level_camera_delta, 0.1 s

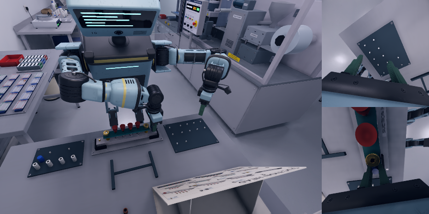R -7 592 551, 0 100 0, -38 0 92, 18. L 251 506 619, 0 100 0, -45 0 -89, 70. Base. Camera 657, 4 63 77, 100 -6 0

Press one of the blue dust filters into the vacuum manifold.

R500498500500500500482 L500500500 B500500500
